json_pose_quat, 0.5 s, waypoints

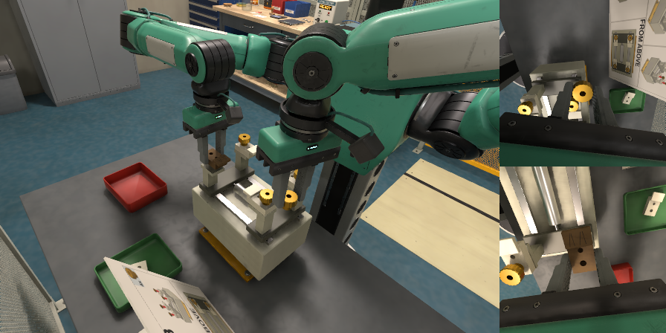R 441 -130 256, 0 0 -100, 100 -4 0, 33. L 482 112 329, 0 0 -100, 95 -31 0, 29. Base. Camera 772 279 631, -59 -52 -61, -70 71 7
{"right": {"position": [0.441, -0.130, 0.256], "rotation": [0.001, -0.721, -0.693, 0.001], "gripper": 0.033}, "left": {"position": [0.482, 0.112, 0.329], "rotation": [0.002, -0.810, -0.586, 0.001], "gripper": 0.029}, "base": [0.000, 0.000, 0.000]}

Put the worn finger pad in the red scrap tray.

{"right": {"position": [0.443, -0.136, 0.289], "rotation": [0.002, -0.721, -0.693, 0.001], "gripper": 0.023}, "left": {"gripper": 0.000}}
